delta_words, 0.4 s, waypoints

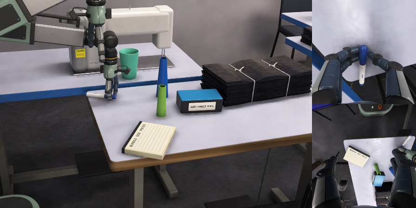R -175 423 1245, 0 100 0, -29 0 96, 126, tips 0 -75 146, 12 74 147, -12 74 147. L -170 729 1558, 0 100 0, -16 0 -99, 18, tips 0 17 144, 12 -18 145, -12 -18 145. Camera 744, 1 44 90, 100 -3 0

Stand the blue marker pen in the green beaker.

R right 0 L tipaway 0 close 9t500495499i500505499m500505499
